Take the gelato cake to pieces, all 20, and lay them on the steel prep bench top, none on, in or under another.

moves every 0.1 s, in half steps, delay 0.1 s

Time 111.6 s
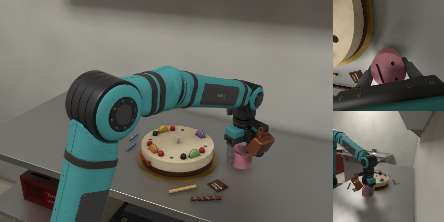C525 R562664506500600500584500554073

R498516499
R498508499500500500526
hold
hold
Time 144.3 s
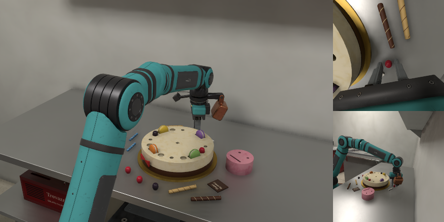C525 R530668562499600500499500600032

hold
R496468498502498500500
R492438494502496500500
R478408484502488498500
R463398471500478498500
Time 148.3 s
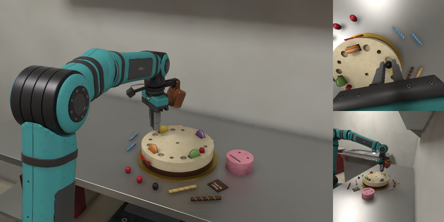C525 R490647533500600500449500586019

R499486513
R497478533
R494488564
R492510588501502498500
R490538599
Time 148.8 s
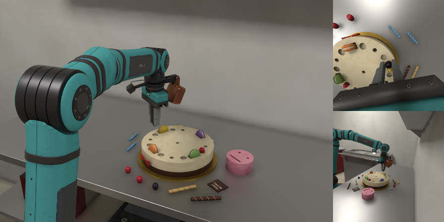C525 R490645540500600500449500586019

R489558593
R492572574
R494578554
R496570530
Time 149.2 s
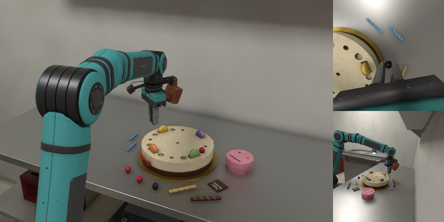C525 R488654555501600500450501587019

R499556513
R499538502
R500526500
R500516500
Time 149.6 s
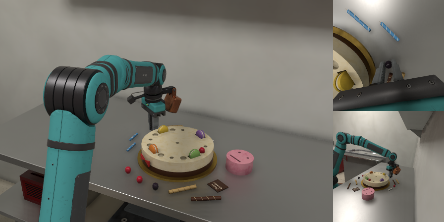C525 R488666559500600500450500587019

R501506498500500500514
R499500497500500500513
hold
hold
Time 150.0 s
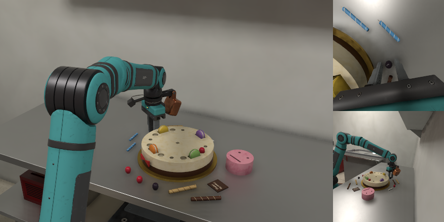C525 R488668559501600500450500587032

hold
hold
R503470495
R505440491
R514408480
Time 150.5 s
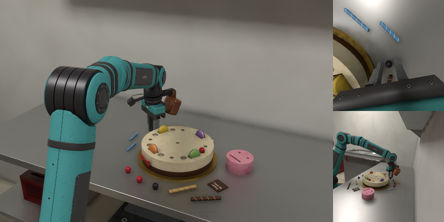C525 R488666559500600500450500587032

R523396469
R537396452
R548406438
R559422423
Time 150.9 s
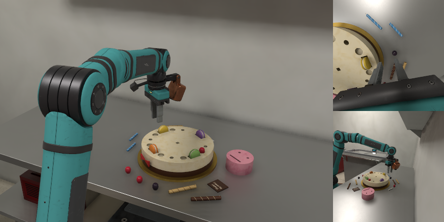C525 R494646552500600500450500587032

R564436414
R569452409
R571464405
R575478403
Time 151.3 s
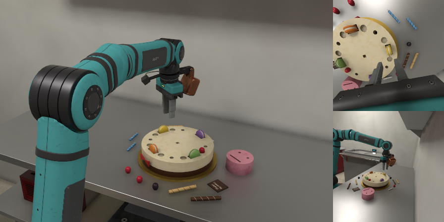C525 R506637536500600501450500587032

R576488401
R576498401
R574508402
R571522405500500500500
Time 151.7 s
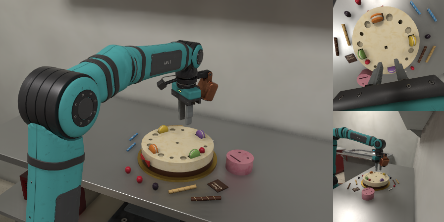C525 R520637518500600501450499587032

R566532411
R549540431
R532540456
R515528479498498499500
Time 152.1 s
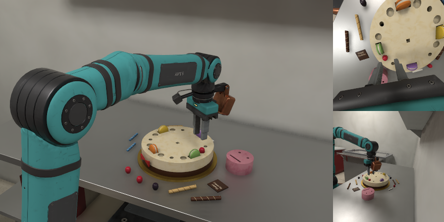C525 R529643506499600501450499587032

hold
hold
hold
R497516498500502500500
R497534498
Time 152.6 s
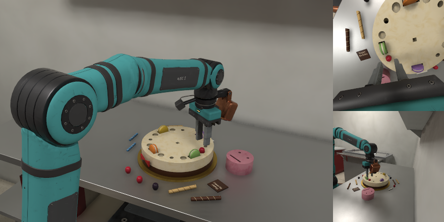C525 R530645505500600500449500586032

R497546498498502499500
R498542499499500497493
R498528499
R498514499500500500493
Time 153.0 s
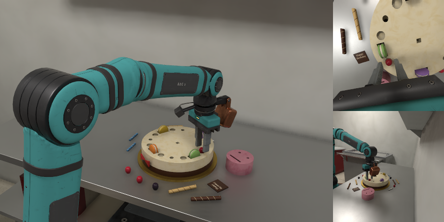C525 R530652505500600500450500587025

hold
R498500499500500500493
hold
R498498499500500500493
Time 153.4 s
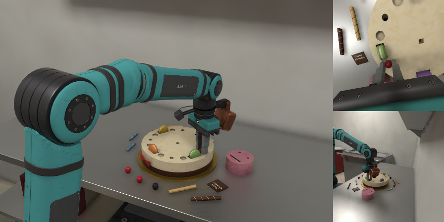C525 R530654504500600500450500587019

hold
hold
hold
R499486497503500499500
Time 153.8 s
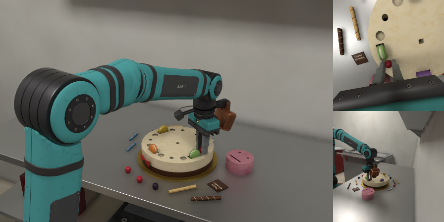C525 R530654504500600499450501587019

R499474497
R499462497
R498460499
R498470499
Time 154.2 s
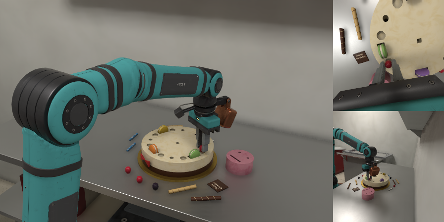C525 R530651504500600501450500587019

hold
hold
hold
R518494520
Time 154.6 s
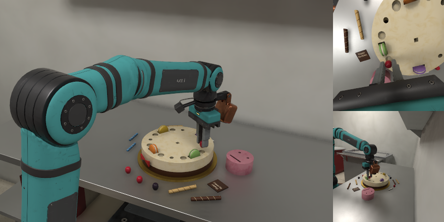C525 R530647504500600501450500587019

R541492545
R565494570
R578502585
R582516589
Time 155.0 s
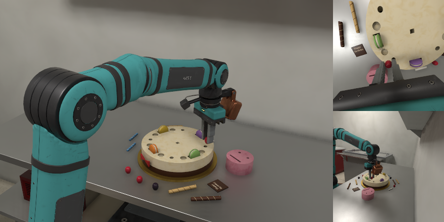C525 R538647513500600500450500587019

R579536587500500500500
R567562571
R549580554
R529580530
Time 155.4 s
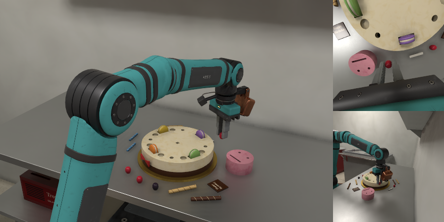C525 R552655528499600500450500587019

R513564514
R502546504
R498532499
R498520499
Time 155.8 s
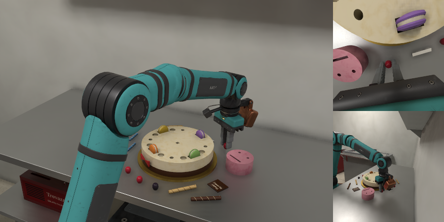C525 R555665531500600500450500587019

R498508499500500500515
R498500499500500500513
hold
hold
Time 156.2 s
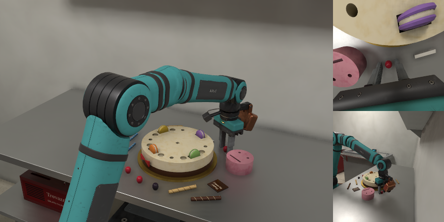C525 R555668531500600500450500587033

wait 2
R493474500
R486448501
R469422501498498499500
R453412501
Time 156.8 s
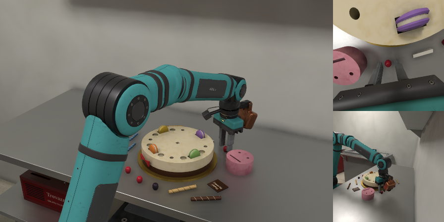C525 R554665531500600500450500587032

R437412500500496500500
R426418503500494500519
R419430503
R421448503500496500500
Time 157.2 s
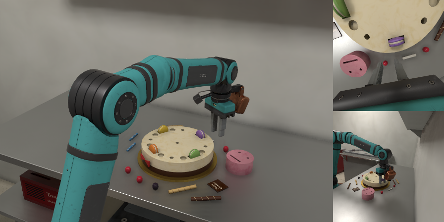C525 R544650531500600500448500585033

R435474502
R455496500
R477506499
R489504498
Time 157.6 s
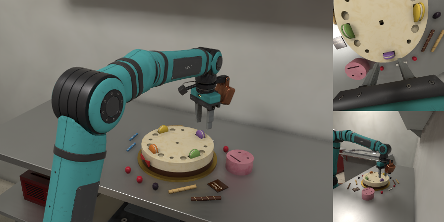C525 R533644532500600500447500584051

hold
hold
hold
R500514500
R500532500
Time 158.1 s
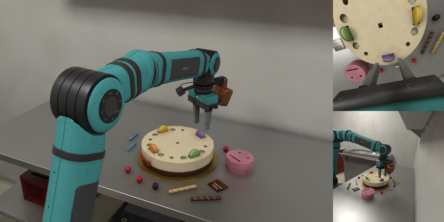C525 R531645532500600500447500585051

R500546500
R498544499500500500493
R497530498
R498514499502500501493
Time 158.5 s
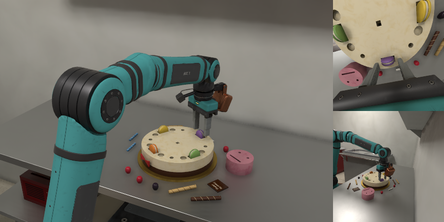C525 R532652532500600500447500585044

hold
R498498499500500500493
hold
R498498499501500498493
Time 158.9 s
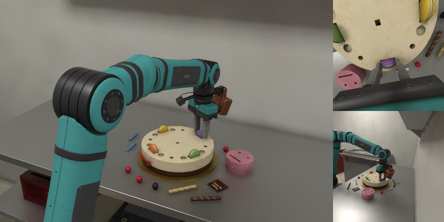C525 R531654532500600500447500585037

hold
hold
hold
hold
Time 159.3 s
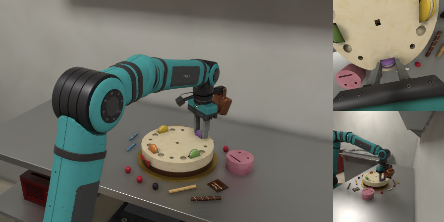C525 R531654532500600500447500585037

R498484499
R498470499498500499500
R499458497
R499456497
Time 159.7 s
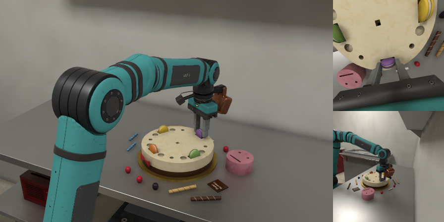C525 R531652532500600500447500585037

R498466499
R498482499
hold
hold
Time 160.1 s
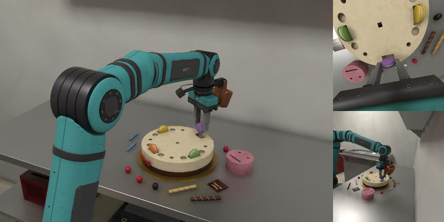C525 R531646532500600500447501585037

R502488520
R504482543504500498500
R507488571510498488500
R510500585518498476500
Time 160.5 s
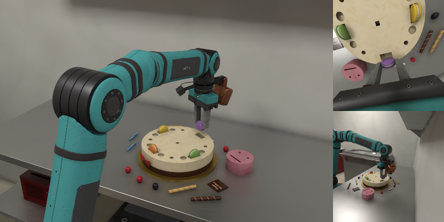C525 R532645535501600500447500585037

R509508589523498465500
R510510588525498461500
R509514585528496461500
R512518584528496461500
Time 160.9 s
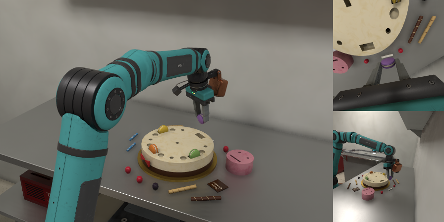C525 R534646551518598511446500584037

R511520581527498463500
R510522582526498462500
R509524580526498462500
R508526578527496460500
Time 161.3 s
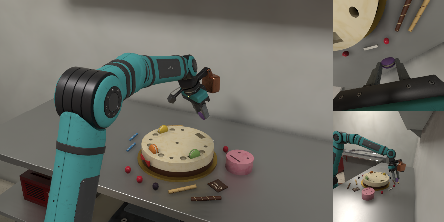C525 R536650566539588526444500583037

R506532577528496461500
R502538572526496465500
R495548557521496473500
R487552537514498483500
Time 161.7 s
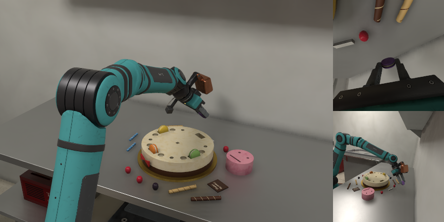C525 R538656580558571540443500582037

R480548511
R474536492
R472526480
R473522479
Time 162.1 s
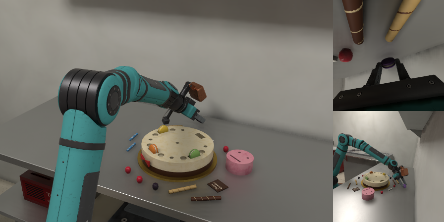C525 R534665583562564544442500582037

R482514485
R490512490497500500514
R497506498497500500513
hold
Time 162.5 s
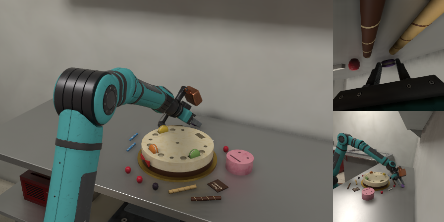C525 R531668581563564544442500582052

hold
R500496497
hold
hold
hold
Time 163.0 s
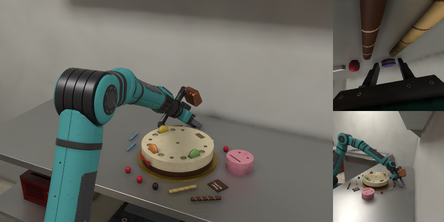C525 R531668581563564544442500582051

R495472489
R489444477499500504500
R476422451495500511500
R463420427486502520500
R451428409480502528500
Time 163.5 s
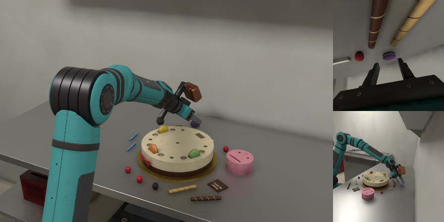C525 R530661578561566543442500582051

R445438400477502533500
R442448391476502534500
R439456387475502536500
R437462384475504536500
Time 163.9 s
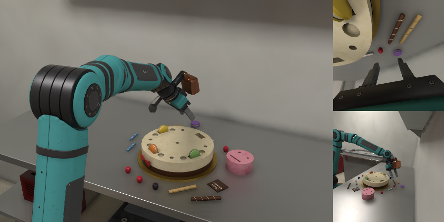C525 R519648558546583532444500583051

R436466384474504538500
R435470381474502538500
R436474380475502538500
R434480379476502537500
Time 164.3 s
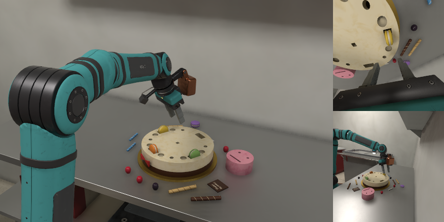C525 R508643538527595518445499583051

R435486378476504537500
R436494379478504533500
R438502386480502527500
R451516409485502519500
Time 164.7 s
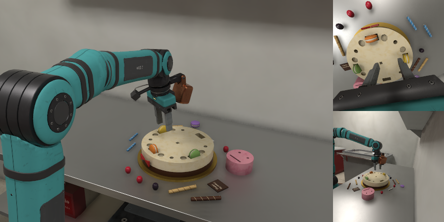C525 R498640519508599507446499584051

R467526436
R484524466
hold
hold
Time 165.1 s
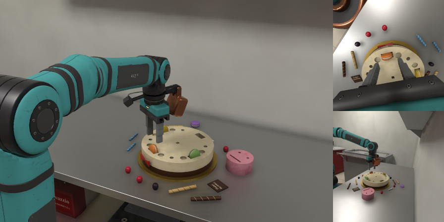C525 R491644507500600501447500585051

hold
R500516496500498500500
R500536496
R500550496
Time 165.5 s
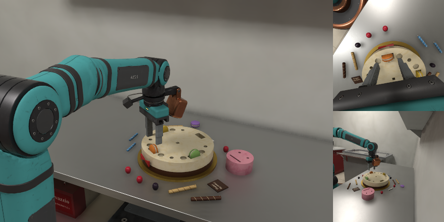C525 R490645506500600500447500585051

R501548498500500500493
R499532497
R499514497500500500493
hold
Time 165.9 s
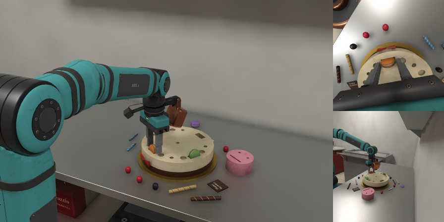C525 R491654506500600500446500584044

R500498500500500500493
hold
R500498500500500500493
hold
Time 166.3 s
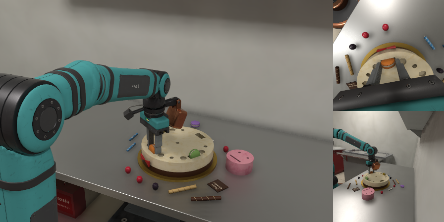C525 R491654506500600500446500584037

hold
hold
R498484499
R497470498
R497458498
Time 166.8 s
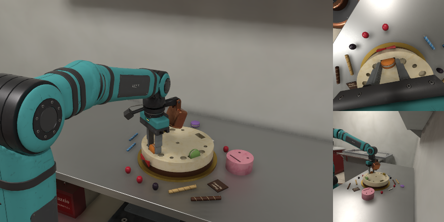C525 R491653506500600500446500584037

R499456497
R501468498
hold
R498494499
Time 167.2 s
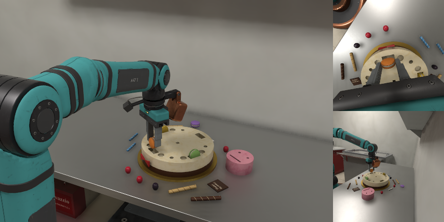C525 R491647506500600500446500584037

hold
hold
R498476518501500498500
R499458542505500496500
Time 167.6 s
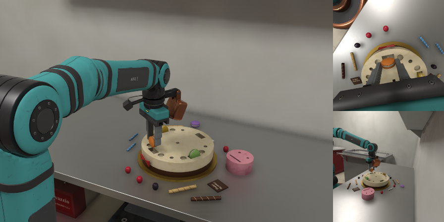C525 R490646506500600500446500584037

R499454580511500486500
R499468606516500475500
R498484622522498466500
R500496626524498463500
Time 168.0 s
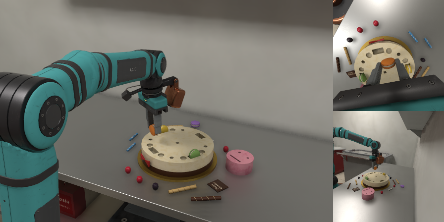C525 R490640521510599506446500584037

R498504625527496462500
R498510625528496461500
R497518622528496461500
R494526621528496461500
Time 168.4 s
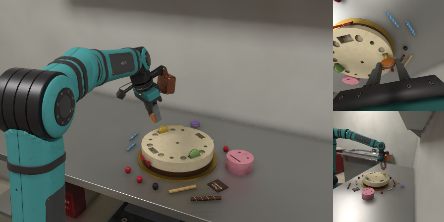C525 R490641543532592521445500583037

R493534618528496461500
R492542613528496461500
R488556603529498461500
R484566591526498465500
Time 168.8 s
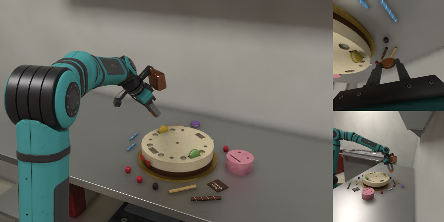C525 R490647562550580534444500583037

R479576563521498473500
R477576533513496485500
R474562502
R473544486
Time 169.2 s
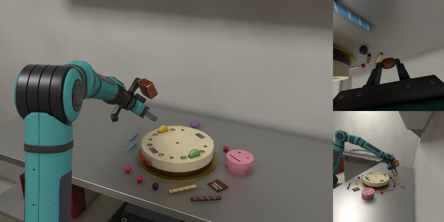C525 R486660575562565543443500582037

R472530478500500500500
R473524479
R482516484
R491510491499500502514
